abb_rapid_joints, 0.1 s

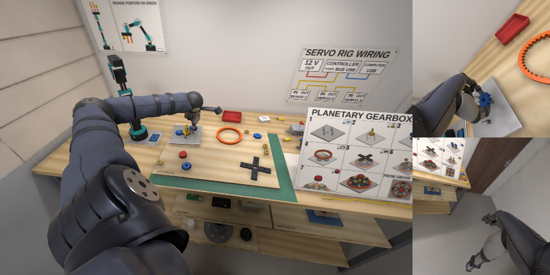R joints 38 123 -29 123 108 -51 18, 388 -434 268, 0 0 -100, 100 0 0, 96, tips 15 -12 123, 21 106 124, 4 106 125, -13 107 122, -28 104 102. L joints 31 87 -40 96 47 -71 61, 459 624 65, -15 14 -98, -68 -74 -1, 18, tips 16 -23 124, 16 -68 125, 7 -45 63, -10 -42 56, -22 -42 51. Torso joints 584. Base. Head 52 40. Camera 103 67 545, 47 60 -64, 79 -62 0
T_ROB_R: MoveAbsJ [37.6,123.2,-28.8,123.4,108.1,-50.9,18.0], vmax, fine, tool0;
T_ROB_R: g_MoveTo 96.0;
T_ROB_R: Set_thumb [14.9,-12.0,123.1];
T_ROB_R: Set_index [21.1,105.6,124.2];
T_ROB_R: Set_middle [3.9,106.2,125.3];
T_ROB_R: Set_ring [-12.5,106.7,121.6];
T_ROB_R: Set_little [-28.2,104.4,102.2];
T_ROB_L: MoveAbsJ [31.1,86.7,-39.9,96.0,47.4,-71.4,61.3], vmax, fine, tool0;
T_ROB_L: g_MoveTo 18.1;
T_ROB_L: Set_thumb [15.9,-23.4,124.2];
T_ROB_L: Set_index [16.0,-68.3,125.4];
T_ROB_L: Set_middle [6.8,-44.7,63.0];
T_ROB_L: Set_ring [-10.1,-42.5,56.0];
T_ROB_L: Set_little [-21.9,-41.7,50.9];
Set_torso [584.0];
Set_base [0.0,0.0,0.0];
Set_head [51.9,39.9];

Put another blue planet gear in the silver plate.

T_ROB_L: MoveAbsJ [30.4,85.6,-40.3,95.4,46.3,-71.4,62.5], vmax, fine, tool0;
T_ROB_L: g_MoveTo 2.9;
T_ROB_L: Set_thumb [19.0,-45.5,118.2];
T_ROB_L: Set_index [18.0,-47.0,118.9];
T_ROB_L: Set_middle [6.9,-44.8,63.0];
T_ROB_L: Set_ring [-10.5,-42.0,56.6];
T_ROB_L: Set_little [-21.5,-41.7,50.9];
